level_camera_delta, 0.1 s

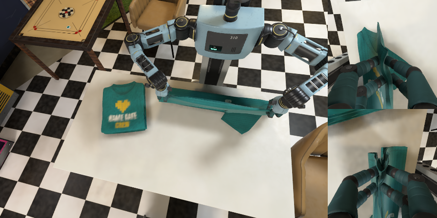R -83 903 510, 5 98 20, 20 -20 96, 0, tips 18 -7 129, 19 9 129, -19 1 126, -19 -16 128. L 479 902 388, 4 98 20, -21 20 -96, 0, tips 19 7 130, 19 -8 130, -19 5 127, -19 20 129. Base. Camera 1064, -9 91 42, 100 10 0

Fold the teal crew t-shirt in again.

R498490497499500500500t500528481i500461469m500471476r500533480 L499491497499500500500t500471481i500539469m500530471r500463478 B500500500
